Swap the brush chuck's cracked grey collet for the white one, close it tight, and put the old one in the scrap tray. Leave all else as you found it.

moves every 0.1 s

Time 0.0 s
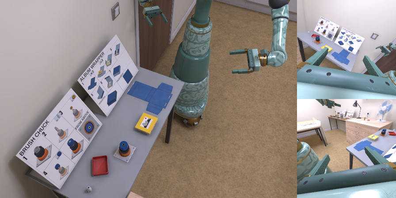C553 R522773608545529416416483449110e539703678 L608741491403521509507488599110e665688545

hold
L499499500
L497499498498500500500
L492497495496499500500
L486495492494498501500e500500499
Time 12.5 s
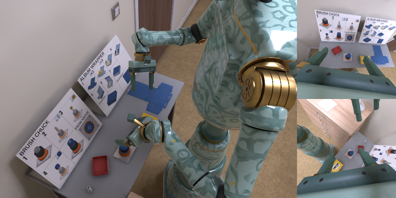C553 R495725431499578438412469463075e560699494 L482729383443571542560500580110e558686303

R500501500e499500504 L500501500
R500505500e496501510 L500505500e494500496
R500509501e495503514 L500509500e491502494
R500512501e494506514 L500512500e492506494
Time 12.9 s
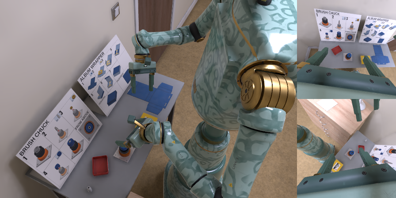C553 R495728431499578438412469463075e559699498 L482732383443571542560500580110e556687302

R500516501e494510513 L500515501e493511496
R500520500e494513512 L500519500e493514496
R500522500e495515511 L500523500e494516496
R500525500e497516509 L500526500e495517497
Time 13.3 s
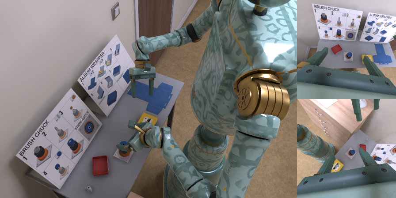C553 R495738431499578438412469463075e557704503 L482742383443571542560500580110e553693300

R500524500e497516507 L500524500e496517498
R500521501e497516507 L501521500e497517498
R501521500e497516506 L500520500e497517498
R501520500e497516505 L500519500e497517498
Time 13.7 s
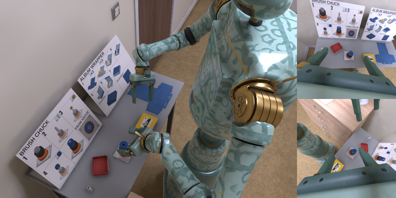C553 R495748431499578438412469463075e555712506 L482752383443571542560500580110e551700300

R500519501e497516505 L500519500e497517498
R500518500e497517505 L501519500e497517498
R500520500e497517504 L501520500e497518498
R501520500e497517504 L500519500e497518499
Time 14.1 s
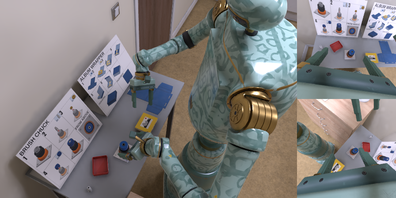C553 R495756431499578438413469463075e554719508 L482760383443571542560500580110e550708299

R500521501e498517504 L500521500e497518499
R500520500500501500500e497517504 L501521500e498518499
R500519500e497517504 L500519500e498518499
R500519500e497517503 L500518500e497518499
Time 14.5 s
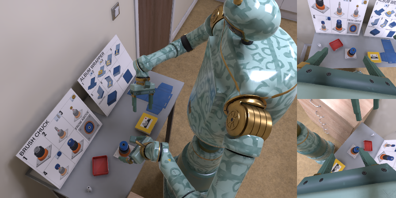C553 R495765431498578438412469463075e553726510 L482769383443571542560500580110e549716299

R501519500e497517503 L500519500e497518499
R501519500e497517503 L500519500e498518499
R500519500e497517503 L501519500e498518499
R500520500e497518503 L501521500e498518499
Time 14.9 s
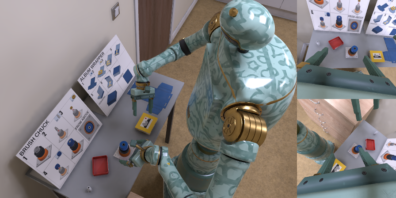C553 R495774431498578438412469463075e552734511 L482778383443571542560500580110e548724298

R500520500e497518503 L500520500e497519499
R500520501e497518503 L500520500e497519499
R500519501e496517504 L500519500e497519499
R501520500e496518503 L500520500e497519499
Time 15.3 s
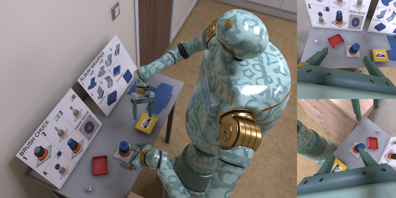C553 R495783431498578438412469463075e551742513 L482787383443571542559500580110e547732298

R501522500e497519503 L501522500e497519499
R500521500e496518503 L500521500e497519499
R500519500e496517503 L500519501e497519499
R500519500500500499500e496517503 L500519501e497519499
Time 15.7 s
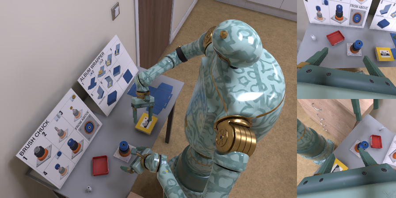C553 R495792431499578438412469463075e549750514 L482796383443571542559500580110e546741297

R500519500e496517503 L501519500e497518498
R500519500e496517504 L501520499e497518498
R501520500e496517505 L500520500e497519498
R501520500e496517505 L500519500e496519498
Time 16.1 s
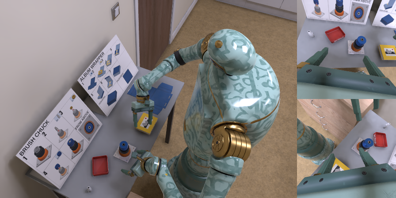C553 R495801430499578438412470463075e548757516 L482805383443571542559500580110e544749297

R500517501e495516505 L500517500e496518498
R500514501e494515506 L500514500e496516497
R500510500e495510505 L500510501e496511498
R500506500500500501500e496503504 L500506500e497505499
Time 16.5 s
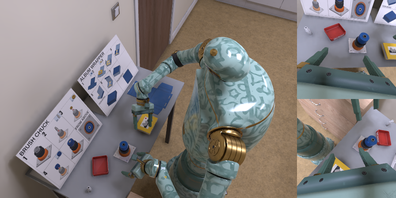C553 R495806431499578438412469463075e545763518 L482810383443571542559500580110e542755296

Re497499502 Le498500499
L501501500
R500500500
hold
hold
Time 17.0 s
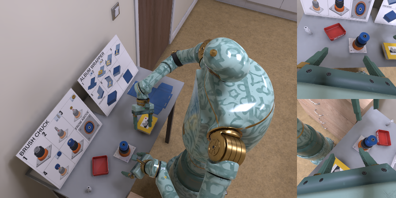C553 R495806431499578438412469463075e545763519 L482810383443571542559500580110e542756295

R495498496504497502500 L500500492500498500475
R489495490509493504500 L500500483500495500460
R481490483515486507500 L499500480500494500460
R474485478521480509500 L499500481500494501483
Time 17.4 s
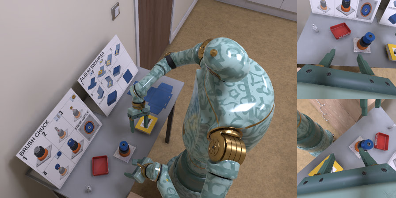C553 R489803425500587452422470445075e535761513 L482810376440571538554500584060e544754293

R468483474524477509500 L499500489
R466483471524476508500 L500500496500499500500
R466485470523476507500
R468488472521477505500
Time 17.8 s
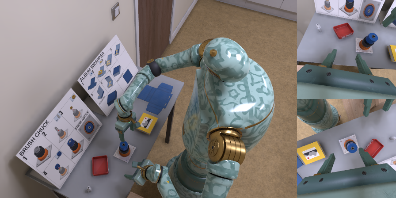C553 R474797413501599486450488414075e510750488 L481810374439571537552500585060e545753292

R478493480516482503500
R488499489511488502500
R495502496506494501500
hold
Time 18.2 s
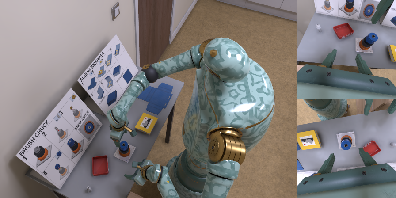C553 R469796408501600501464501407075e505743471 L482810375439571537552500585060e545753292

hold
hold
R501504501499502501500
R501510501499505501494
R502518501500509500500
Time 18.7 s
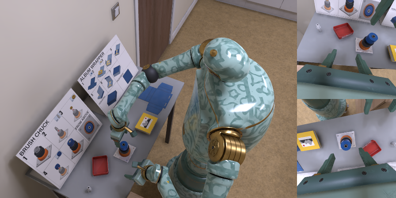C553 R469798408500600500461500408075e505744472 L482810375439571537552500585060e545753292

R503524501500513500490
R503525501500514500500
R503525501500513500494
R502523501500508501500
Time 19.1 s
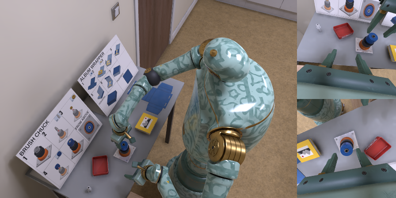C553 R470809409501600500444500417059e508749471 L482810374439571537552500585060e545753292

R501521501500504501496
R501518500
R501514499
R501508500
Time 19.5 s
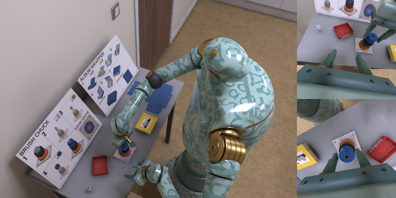C553 R471817409500600500441500419055e510752469 L482810374439571537552500585060e545753292

hold
R500500501
hold
R500499500500500500460
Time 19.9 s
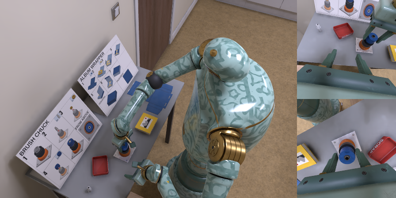C553 R471818409500600500441500419055e510752469 L482810375439571537552500585060e545753292

R500499500500500500460
R500500500500500500460
R500500502500500500490
R500500502500498500490
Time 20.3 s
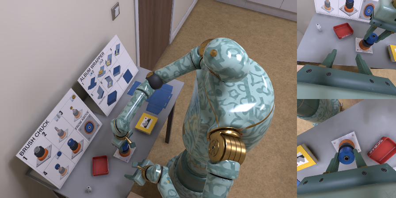C553 R471818408500600500441500419042e510752469 L482810374439571537552500585060e545753292

R500500502500489500490
R500500502500477500500
R500500502500463500500
R500499502499453500500
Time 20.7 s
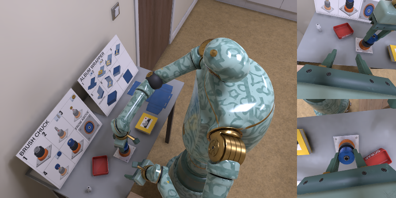C553 R471818409500600500489500401042e510752469 L482810374439571537552500585060e545753292

R500499502499449499500
R500499501499448499500
R500499501499448499500
R500499501499448499500
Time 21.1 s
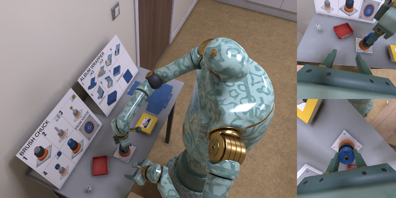C553 R471818409499600501554501416042e510752469 L482810375439571537552500585060e545753292

R500499501499448499500
R500499501499449499500
R500499501499449499500
R500498501499448498500
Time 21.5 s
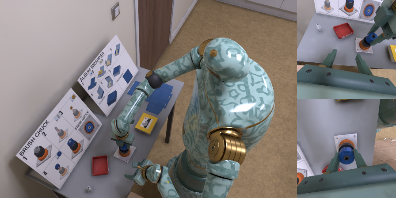C553 R470818409499600501598501478042e510751469 L482810374439571537552500585060e545753292

R501498500499448498500
R501498500499449498500
R501498500499449498500
R501498500499448498500e497495501
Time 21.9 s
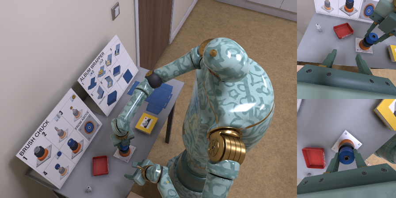C553 R470818409499600500585501553042e509751470 L481810374439571537552500585060e545753292

R501498501499448498500
R501498501500449499500
R502498501500449499500
R502498501500448499500
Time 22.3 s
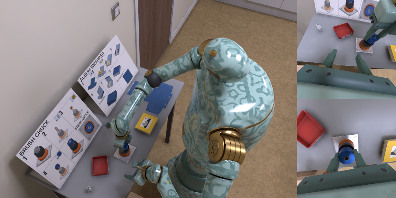C553 R470818409499600500523500597042e509750470 L481810374440571537552500585060e545753292

R502498501500448499500
R502498501499448499500
R502497501499448499500
R502497502499449499500
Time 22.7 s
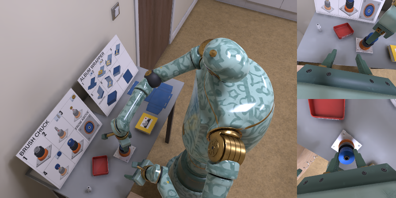C553 R470818408499600500448499585042e509750470 L481810374440571537552500585060e545753291

R502497502499449499500
R502497502499452498500
R501497502500470499500
R501497502500489499500
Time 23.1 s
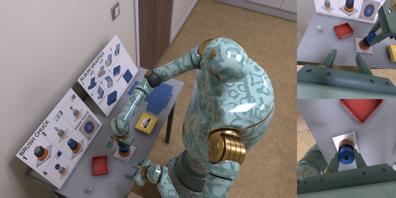C553 R470818408499600500411499545042e509750470 L481810374440571537552500585060e545753291

hold
hold
R501497501500506499510
R500498500500515499500
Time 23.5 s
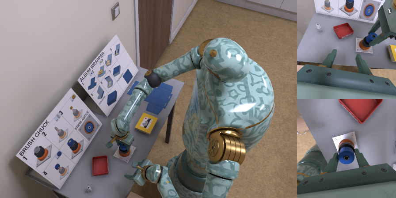C553 R470817408499600500413499550052e509750470 L481810375439571537552500585060e545753292

R500498500500531499500
R501500499501546499500
R501500500501553500500e499498499
R501500500501554500500
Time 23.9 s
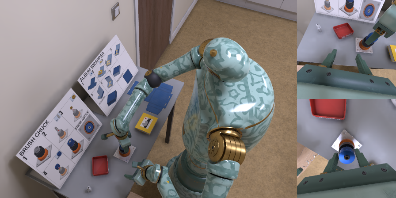C553 R470817408500600500464500593052e509750469 L481810374439571537552500585060e545753292

R500500501501554500500
R500500500501554501500
R500499500501554501500
R501500500501554500500
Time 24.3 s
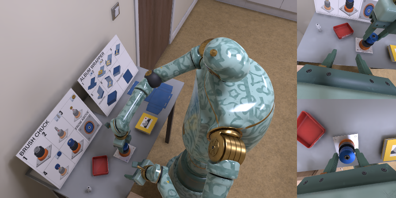C553 R470817408500600500544500590052e509750469 L482810375439571537552500585060e545753292

R501500500501554500500
R500500500501553500500
R500500500501553501500
R501500500501554501500
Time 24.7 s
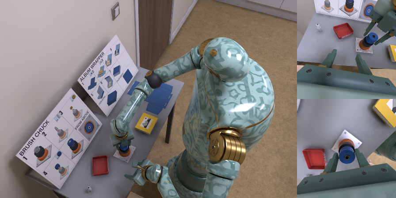C553 R470817408500600500595500530052e509750469 L482810375439571537552500585060e545753292

R501499500500554500500
R500499500500554500500
R500500500501554500500
R500500500501554500500
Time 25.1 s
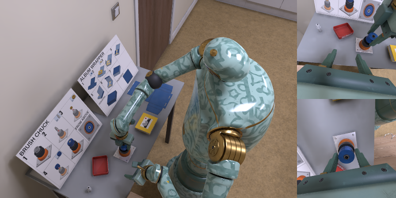C553 R470817408500600500587500451052e510751469 L482810375439571537552500585060e545753292

R500500500501554500500
R501500500501554500500
R501500500501554501500
R501500500501554501500
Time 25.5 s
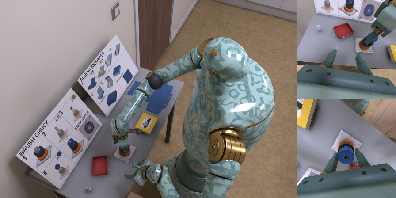C553 R470818408500600500524500403052e510752468 L482810375439571537552500585060e545753292

R500500500501554500500
R500500500500554500500
R500499500501553501500e500500502
R501499501501550501500
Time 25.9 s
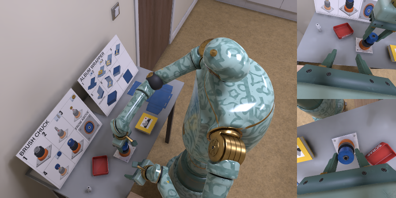C553 R470818408500600500446500416052e511753468 L482810375440571537552500585060e545753292

R501499500500531500500
R500500500500511500500
hold
R500500500500500500460
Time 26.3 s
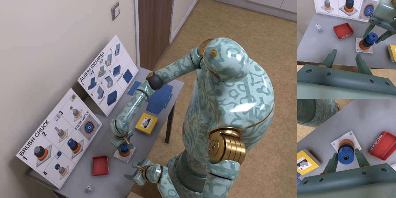C553 R470818408500600500431500427052e511753468 L482810374439571537552500585060e545753292

R501499500500499500460
R500499499499500500460
R500499499500500500490
R500499499500496500490
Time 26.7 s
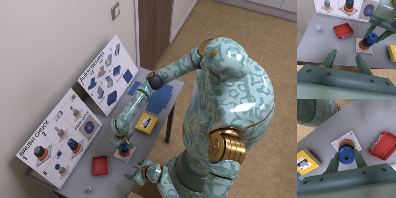C553 R470818409500600500432500427043e511753468 L482810375439571537552500585060e545753292

R500499499500476500490
R500499499499456500500
R500499499499447500500
R500499499499445499500
